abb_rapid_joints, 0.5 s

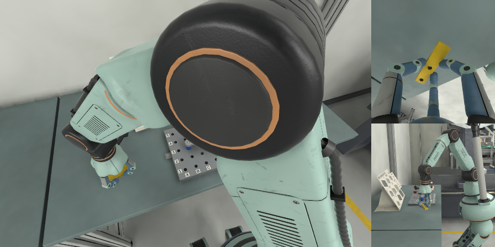R joints -43 20 110 -8 40 -156, 330 321 67, 4 4 -100, -91 -42 -5, 27, tips 0 -24 147, 17 12 146, -17 12 146. Torso joints 262. Base. Head -18 52. Camera 45 187 624, 59 -19 -79, -31 -95 0
MoveAbsJ [-43.0,20.5,109.9,-8.5,40.5,-155.9], vmax, fine, tool0;
g_MoveTo 27.4;
Set_thumb [0.0,-23.9,147.2];
Set_index [17.0,11.9,145.7];
Set_middle [-16.8,11.7,146.1];
Set_torso [262.2];
Set_base [0.0,0.0,0.0];
Set_head [-17.8,52.0];

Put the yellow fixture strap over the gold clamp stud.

MoveAbsJ [-34.8,6.3,125.7,-11.3,26.8,-121.6], vmax, fine, tool0;
g_MoveTo 11.7;
Set_thumb [0.0,-16.0,144.4];
Set_index [13.1,7.8,143.7];
Set_middle [-11.8,6.7,143.1];
Set_base [-0.2,0.0,0.0];
Set_head [-17.7,52.0];
